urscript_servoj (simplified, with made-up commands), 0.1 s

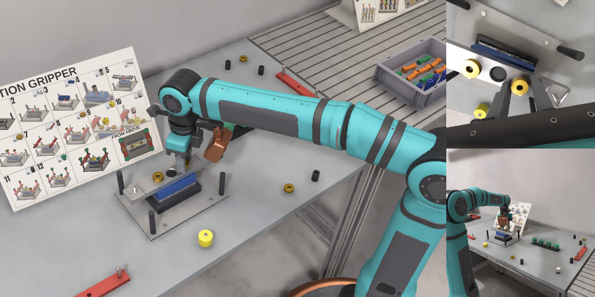R joints -25 -6 107 0 79 169, 543 227 103, 0 0 -100, 59 -81 0, 34. Base. Camera -172 696 1031, 54 -45 -72, -60 -80 4
servoj([-0.4399, -0.1021, 1.8595, -0.0015, 1.3864, 2.9509])
rq_move(177)
set_base([0.000, 0.000, 0.0000])

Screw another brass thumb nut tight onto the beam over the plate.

servoj([-0.4418, -0.1035, 1.8596, -0.0026, 1.3887, 2.7566])
set_base([0.000, 0.000, 0.0001])
